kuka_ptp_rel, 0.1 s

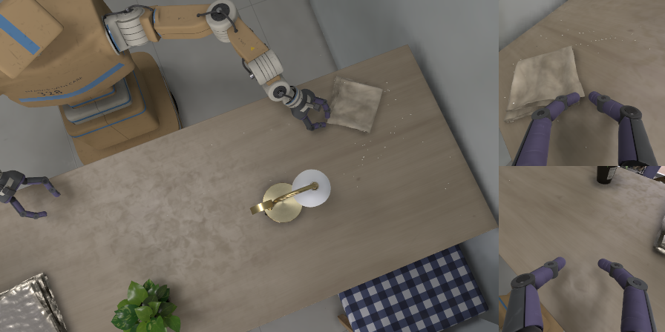R joints 130 44 -78 122 -72 1 -132, 486 -141 837, 56 44 -70, 62 -79 0, 50, tips 0 -33 146, 0 33 146. L joints 140 64 -120 61 -65 -23 -153, 535 737 783, 46 59 -66, 67 -72 -18, 13, tips 0 19 145, 0 -11 145. Torso joints 169. Camera 772 382 1937, -16 6 -99, 36 93 0

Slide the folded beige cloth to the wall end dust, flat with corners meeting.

R: GRIP(50.1)
L: PTP_REL {A1 -0.32, A2 -0.27, A3 -0.28, A4 -0.29, A5 0.53, A6 -0.24, A7 -0.63}
L: GRIP(3.7)
L: SET_thumb({thumb_x 0.0, thumb_y -2.7, thumb_z -0.6})
L: SET_index({index_x 0.0, index_y 3.6, index_z -1.3})
